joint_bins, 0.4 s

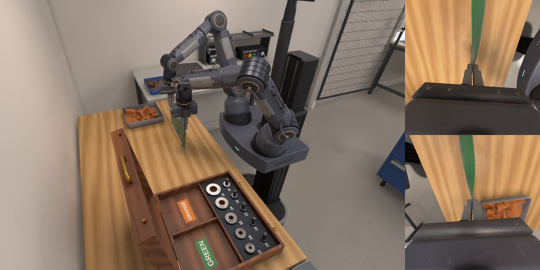R joints 2 14 3 107 -25 61 -74, 415 -256 152, 2 -1 -100, 100 -4 2, 2. L joints -17 41 29 91 -36 70 -33, 425 -30 151, 1 -1 -100, -100 5 -1, 2. Torso joints 484. Base. Camera 723 814 772, -34 -73 -60, -91 41 2

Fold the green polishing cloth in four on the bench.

118 120 123 140 123 124 185 1 135 143 134 103 116 133 71 0 128 128 128 128
